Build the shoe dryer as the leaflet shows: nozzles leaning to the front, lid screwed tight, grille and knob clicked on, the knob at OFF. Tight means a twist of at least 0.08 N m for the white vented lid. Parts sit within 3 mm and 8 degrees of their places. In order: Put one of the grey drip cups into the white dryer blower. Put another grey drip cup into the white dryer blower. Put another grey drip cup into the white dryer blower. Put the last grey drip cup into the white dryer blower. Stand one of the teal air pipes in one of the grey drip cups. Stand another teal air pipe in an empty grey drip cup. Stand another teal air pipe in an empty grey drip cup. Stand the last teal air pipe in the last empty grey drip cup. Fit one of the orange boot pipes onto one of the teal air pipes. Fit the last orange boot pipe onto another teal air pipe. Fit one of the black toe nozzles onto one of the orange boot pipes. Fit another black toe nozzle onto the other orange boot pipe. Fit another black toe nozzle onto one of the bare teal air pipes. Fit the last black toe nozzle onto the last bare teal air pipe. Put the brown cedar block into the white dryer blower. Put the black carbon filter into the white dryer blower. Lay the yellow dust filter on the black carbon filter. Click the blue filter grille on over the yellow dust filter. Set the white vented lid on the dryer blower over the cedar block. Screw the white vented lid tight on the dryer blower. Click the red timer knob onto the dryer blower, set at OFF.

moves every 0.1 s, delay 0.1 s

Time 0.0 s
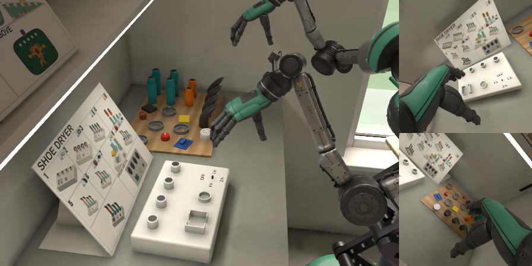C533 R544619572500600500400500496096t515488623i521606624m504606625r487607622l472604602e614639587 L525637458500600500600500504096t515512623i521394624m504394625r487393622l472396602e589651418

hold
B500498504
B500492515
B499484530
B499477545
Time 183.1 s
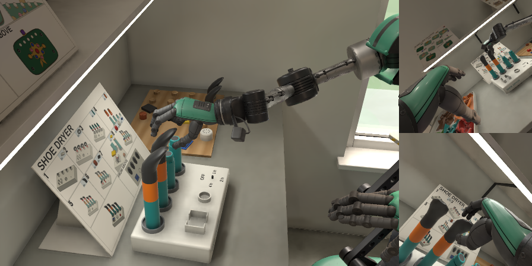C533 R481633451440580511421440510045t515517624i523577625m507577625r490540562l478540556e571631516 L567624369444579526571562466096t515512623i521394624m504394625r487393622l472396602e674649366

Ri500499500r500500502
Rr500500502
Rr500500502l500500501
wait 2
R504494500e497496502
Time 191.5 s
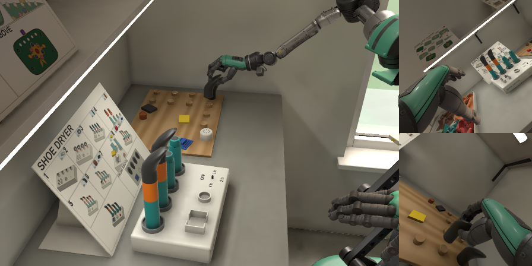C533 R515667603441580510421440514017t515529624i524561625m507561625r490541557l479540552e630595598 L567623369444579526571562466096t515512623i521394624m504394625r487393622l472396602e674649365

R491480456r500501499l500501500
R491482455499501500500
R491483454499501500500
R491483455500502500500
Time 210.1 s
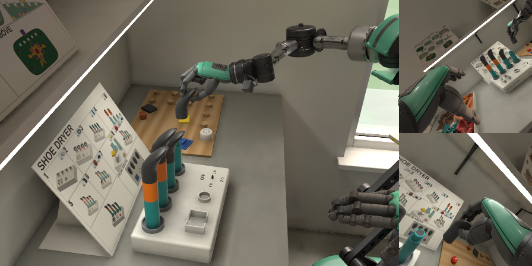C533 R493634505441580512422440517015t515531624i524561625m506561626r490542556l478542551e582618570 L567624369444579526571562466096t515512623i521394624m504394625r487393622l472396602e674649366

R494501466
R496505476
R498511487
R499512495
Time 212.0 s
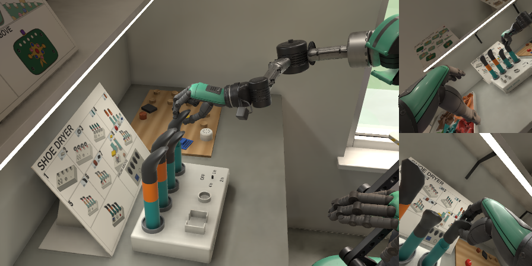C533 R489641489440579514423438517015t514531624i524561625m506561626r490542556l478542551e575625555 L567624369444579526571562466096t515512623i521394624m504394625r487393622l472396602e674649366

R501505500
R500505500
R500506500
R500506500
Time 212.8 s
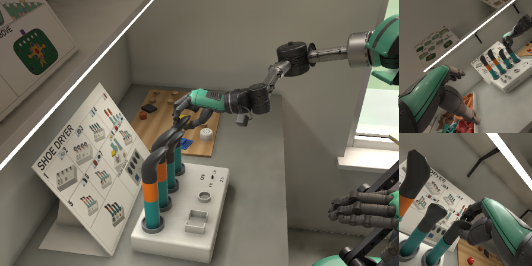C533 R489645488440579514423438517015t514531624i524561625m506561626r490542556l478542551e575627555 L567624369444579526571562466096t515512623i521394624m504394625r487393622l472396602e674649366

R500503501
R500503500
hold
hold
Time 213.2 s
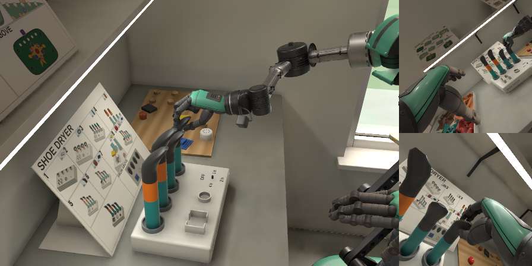C533 R489646488440579513423438517015t514531624i524561625m506561626r490542556l478542551e575627555 L567623369444579526571562466096t515512623i521394624m504394625r487393622l472396602e674649366

R499500500500500500500
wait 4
R500500500t502520493i498490496
hold
hold
hold
Rt502514496i499493498m500493497
Rt500503499i500498499m500498499
Rt500499500i500501500m500501500
Rt500499500i500501500m500501500
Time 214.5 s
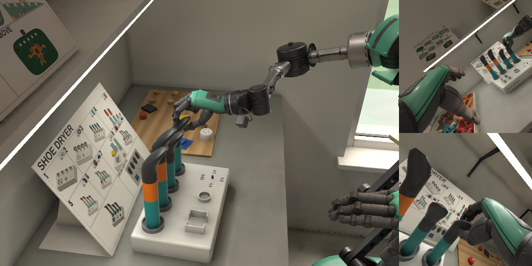C533 R489646488440579514423438517017t514530624i523561625m506562626r490542556l478542551e575627555 L567624369444579526571562466096t515512623i521394624m504394625r487393622l472396602e674649366

Rt500498500i500502500m500502500
Rt500498500i500502500m500502500
Rt500493500i500507500m500509500r500499502l500499501
Rt501489500i500513500m500513499r500499504l501497503
Rt501491500i500511500l501498505
Rr500499506
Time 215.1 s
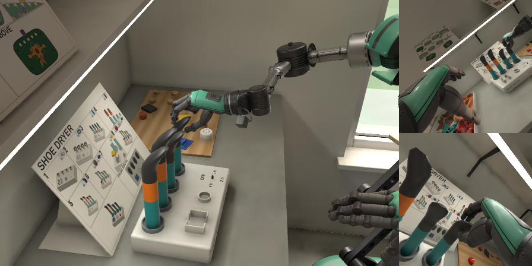C533 R488646488440579514423438517033t514522624i523569625m506571626r490542558l478540552e575627555 L567624369444579526571562466096t515512623i521394624m504394625r487393622l472396602e674649366

Rm501502500l500500502
Rr500499505l500501503
Rr500500502l500500504
Rr500500502l500500503
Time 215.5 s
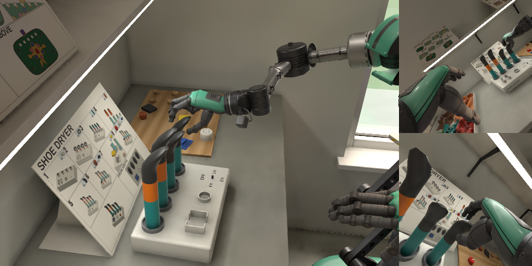C533 R488646488440579514423438517044t515517624i523576625m506577625r490540564l479539556e575627555 L567624369444579526571562466096t515512623i521394624m504394625r487393622l472396602e674649366

hold
hold
R504496500
R509491499500500499500
R516481498
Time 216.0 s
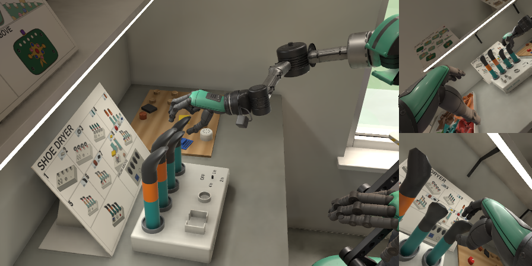C533 R489646488440579514423438517044t515517624i523576625m507577625r490540566l478539559e575627555 L567624369444579526571562466096t515512623i521394624m504394625r487393622l472396602e674649366

R522474500
R521475513
R516481529
R510490541
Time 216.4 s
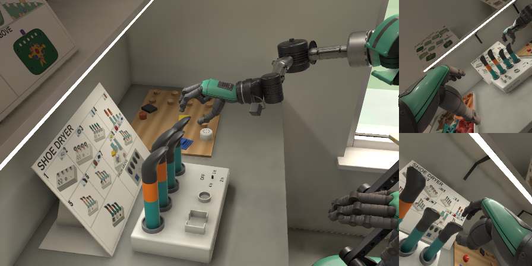C533 R497637489440579513423439517044t515517624i523576625m507577625r490540566l478539559e576624559 L567624368444579526571562466096t515512623i521394624m504394625r487393622l472396602e674649366

R505497545
R502500546499500499500
R500500546499501498500
R497501545499501496500
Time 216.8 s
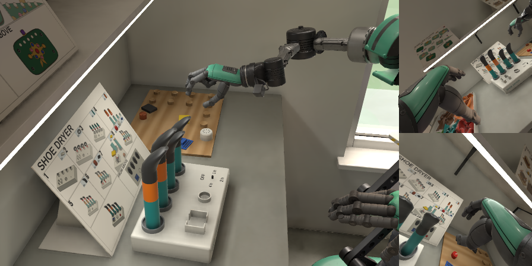C533 R500634507440579513423439517044t515517624i523576625m507577625r490540566l478539559e586619574 L567624369444579526571562466096t515512623i521394624m504394625r487393622l472396602e674649366

R495503544498502494500i500501500
R493505545498502492500
R492505545498502491500t500499500
R491507544497503489500
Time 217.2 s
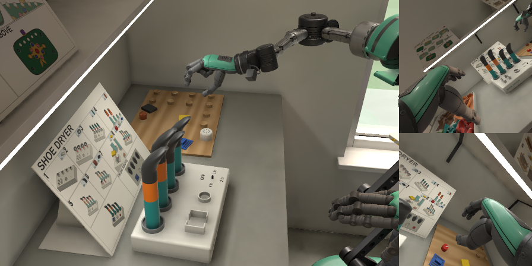C533 R499636526447584512418446520045t515517624i523577625m507577625r490540566l478539559e596611585 L567624369444579526571562466096t515512623i521394624m504394625r487393622l472396602e674649366

R490509544496503488500
R489509544496503488500
R489508543496503488500i500501500m500501500
R489507543497503488500
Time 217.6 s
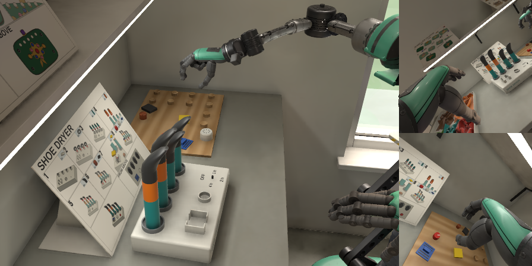C533 R495640545462592509412461526046t515516624i523577625m507577625r490540566l478539559e602606589 L567624369444579526571562466096t515512623i521394624m504394625r487393622l472396602e674649366

R489507544497503488500
R490508544496504488500
R490509543496504488500t500499500
R489509541497503489500
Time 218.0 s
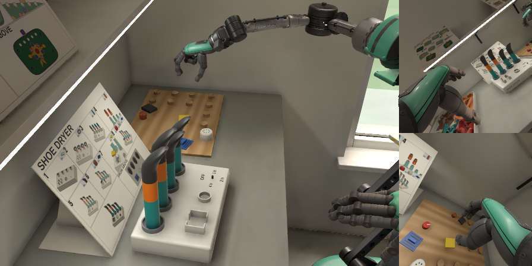C533 R492644563480598505408479532046t515516624i523578625m507578625r490540566l478539559e602605589 L567624369444579526571562466096t515512623i521394624m504394625r487393622l472396602e674649366

R489508537498502490500
R491506531498502491500e487504491
R493503524498502493500
R496501517499502496500
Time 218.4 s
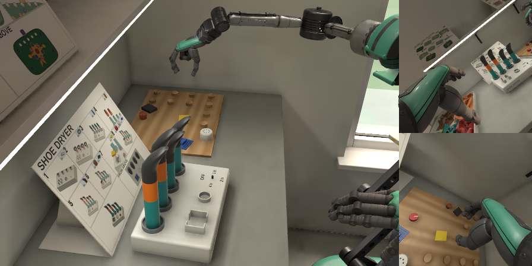C533 R488647579496600501407496536047t515516624i523578625m507578625r490540566l478539559e597608586 L567624369444579526571562466096t515512623i521394624m504394625r487393622l472396602e674649366

R499503510500501498500
hold
R500500501
hold
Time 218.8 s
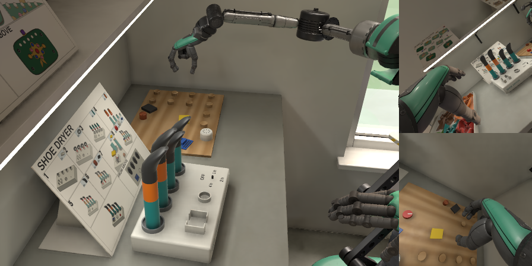C533 R487648584500600500407500538047t515516624i523578625m507578625r490540566l478539559e594609584 L567624369444579526571562466096t515512623i521394624m504394625r487393622l472396602e674649366

hold
B501496503
B504485510
B508469519
B512457527
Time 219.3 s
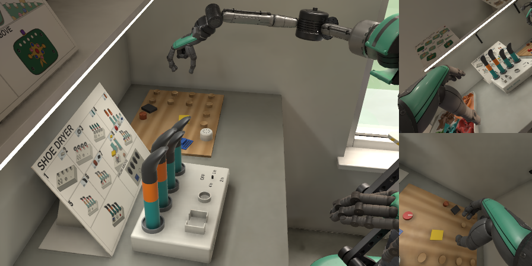C533 R485647583499600500407499536047t515516624i523578625m507578625r490540566l478539559e592609585 L567624368444578526571562467096t515512623i521394624m504394625r487393622l472396602e674649368

B514450532
B514451532
B511458527
B508471519
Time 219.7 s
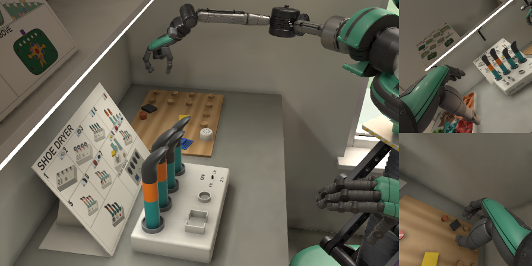C533 R463649584500600499404500528047t515516624i523578625m507578625r490540566l478539559e570609594 L563623377442579521574562473096t515512623i521394624m504394625r487393622l472396602e671649384

B503486509
hold
hold
hold
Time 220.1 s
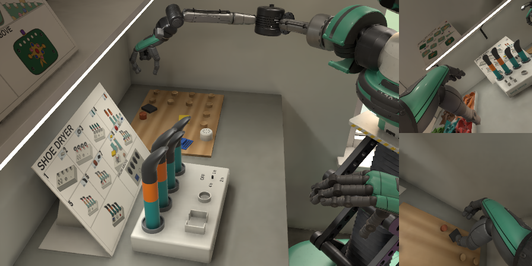C533 R455649582500600500403500525047t515516624i523578625m507578625r490540566l478539559e562609596 L562624379441579519575562476096t515512623i521394624m504394625r487393622l472396602e669649390

hold
hold
hold
hold
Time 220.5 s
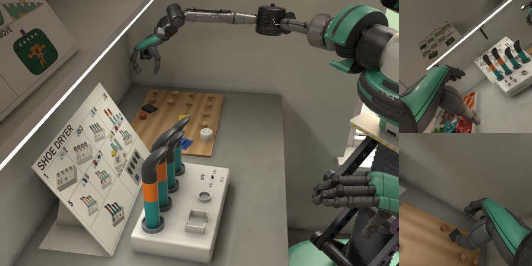C533 R455649582500600500403500525047t515516624i523578625m507578625r490540566l478539559e562609596 L562624379441579519575562476096t515512623i521394624m504394625r487393622l472396602e669649390

hold
hold
hold
R500503500 L499502500
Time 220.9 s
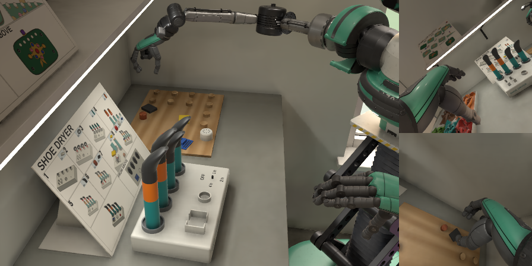C533 R455648582500600500403500525047t515516624i523578625m507578625r490540566l478539559e562609596 L562624379441579519575562476096t515512623i521394624m504394625r487393622l472396602e669649390

R500508500e499511499 L500509500e499509500
R500516500e498521499 L500517499e498518499
R500526499501500499500e498526500 L499525499501500499500e498525498
R499528500e499525501 L498528499e499527498
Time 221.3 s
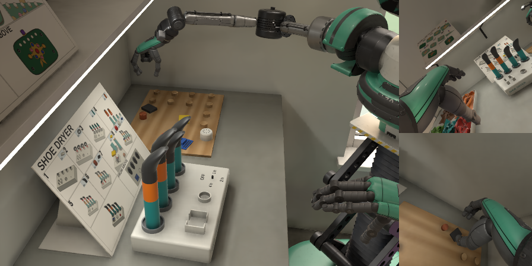C533 R455652582500600500403500525047t515516624i523578625m507578625r490540566l478539559e561613596 L562628379441579519575562476096t515512623i521394624m504394625r487393622l472396602e669653391

R499527500e499525501 L499527500e500527498
R500522501e499523501 L500522500e499525497
R501520500e499520502 L501520500e499524497
R501519500e499518502 L501520500e499524497
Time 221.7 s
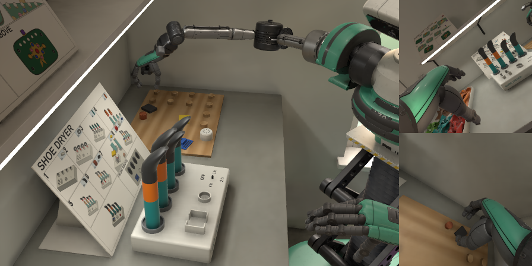C533 R455664582500600501403500525047t515516624i523578625m507578625r490540566l478539559e561623597 L562639379442579519575561476096t515512623i521394624m504394625r487393622l472396602e669664390

R500519500e499517502 L500520500e498524496
R500519500e500516502 L500519501e498524496
R500518500e500515502 L501518501e498524496
R501514501e501512502 L502513501e498522494
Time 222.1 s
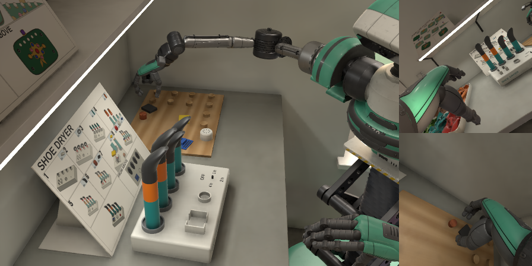C533 R455672582500600501403500525047t515516624i523578625m507578625r490540566l478539559e561631598 L562648379442579519575561476096t515512623i521394624m504394625r487393622l472396602e668675388

R501506501499500500500e501507502 L502506501499500501500e497516493
R501499500e501502501 L501499501
Re501499501 L501497500
R501498501500500501500
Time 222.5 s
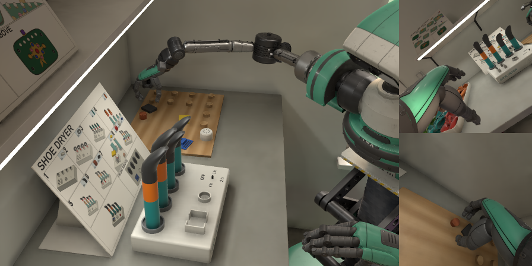C533 R455676582500600500403500525047t515516624i523578625m507578625r490540566l478539559e561634598 L562651379441579519575562476096t515512623i521394624m504394625r487393622l472396602e667681386

hold
hold
R498503500
R496505501
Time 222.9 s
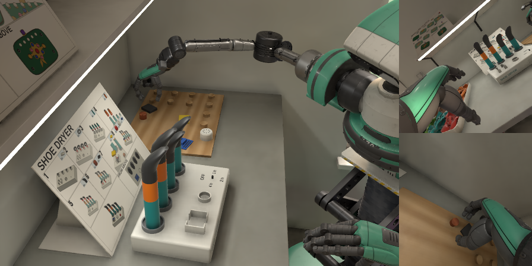C533 R455675582499600500403499525047t515516624i523578625m507578625r490540566l478539559e562633599 L562651379441579519575562476096t515512623i521394624m504394625r487393622l472396602e667681386

R493508502
R490512502
R488515502500500499500e489519490
R488516502
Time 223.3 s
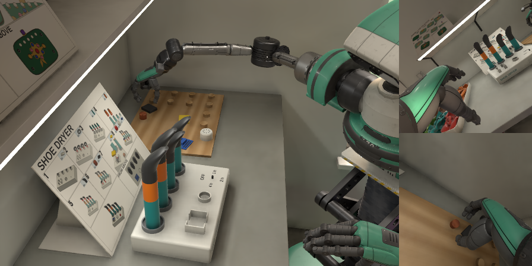C533 R452679583499600500403500525047t515516624i523578625m507578625r490540566l478539559e559639597 L562651379441579519575562476096t515512623i521394624m504394625r487393622l472396602e667681386

R491516501
R495519501
R497519501
R499519501
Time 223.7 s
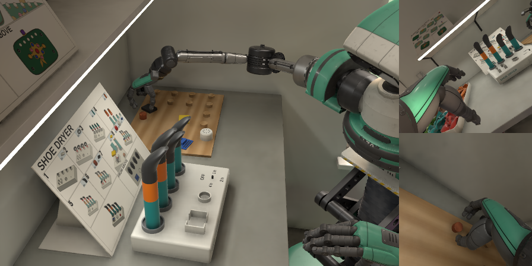C533 R449686583500600500403500525047t515516624i523578625m507578625r490540566l478539559e556644594 L562651379441579519575562476096t515512623i521394624m504394625r487393622l472396602e667681386

R500516501
R500512501
R500508500
R500505500
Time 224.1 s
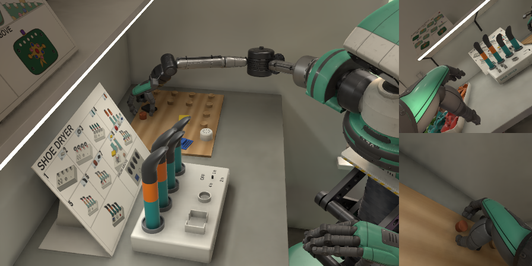C533 R448692584500600500403500525047t515516624i523578625m507578625r490540566l478539559e556645593 L562651379441579519575562476096t515512623i521394624m504394625r487393622l472396602e667681386

hold
hold
Rt500503500i500498500m500498500
Rt500509500i500492500m500492500
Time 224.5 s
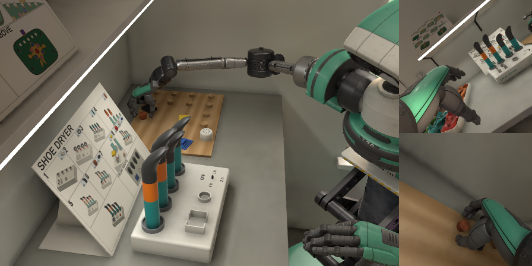C533 R448694584500600500403500525047t515516624i523578625m507578625r490540566l478539559e556646593 L562651379441579519575562476096t515512623i521394624m504394625r487393622l472396602e667681386

Rt500512500i500489500m500488500
Rt500511500i500489500m500488500
Rt500510500i500489500m500490500
Rt500501500i500499500m500499500
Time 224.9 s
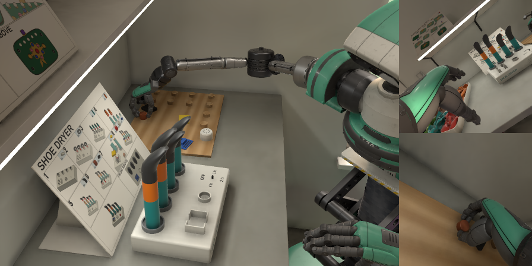C533 R448694584500600500403500525024t515527624i523566625m507566625r490540566l478539559e556646593 L562651379441579519575562476096t515512623i521394624m504394625r487393622l472396602e667681386

Rt501506498i500500499m499498498r500500498l501500499
Rt501511496i499499498m499496497r500500497l501500497
Ri499497499
Rt500510497i499494499m500493498r500500497
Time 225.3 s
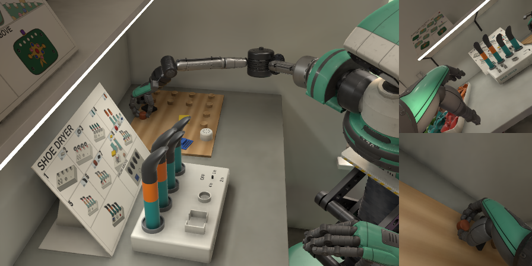C533 R448694584500600500403500525022t516529624i523565624m506566625r490540564l479539557e556646593 L562651379441579519575562476096t515512623i521394624m504394625r487393622l472396602e667681386

Rr500500497l500500498
Rl500500498
Rt500508498i500496499m500494498r500500497l501501498
R500499500t500506499i500498500m500496499l501501498
R500495500r500501497l500501498
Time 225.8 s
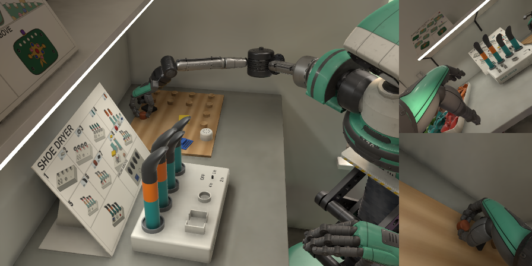C533 R448694584500600500403500525021t515529624i523564625m506565625r490540560l479540555e556646593 L562651379441579519575562476096t515512623i521394624m504394625r487393622l472396602e667681386

R500490500l500500498
R501482500t499508498i500496499m500495498r500501498l500500498
R502474499
R509468493500499500500
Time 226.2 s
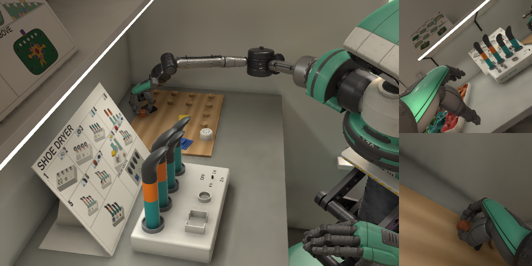C533 R448690584500600500403500525022t515528624i524564625m506566625r490541558l479540552e556645593 L562651379441579519575562476096t515512623i521394624m504394625r487393622l472396602e667681386

R517467486500498500500i499497499m500494498r499501499l500501499
R526476478500496500500
R532486471500495500500t501510498i499496499r499501499
R537494467500495500500t501511498m499493498r500501499l500501500
